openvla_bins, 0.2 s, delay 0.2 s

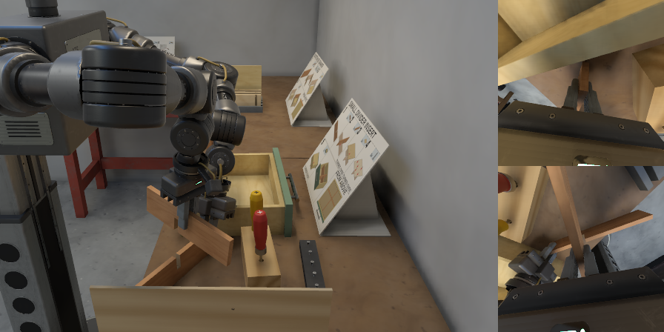R -130 115 881, -13 86 49, -63 31 -71, 12. L -109 186 1041, -18 97 14, 85 22 -47, 12. Base. Camera 1469, 0 -91 -42

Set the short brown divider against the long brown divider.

128 138 133 125 125 126 0 128 128 128 128 128 128 0 128 128 128
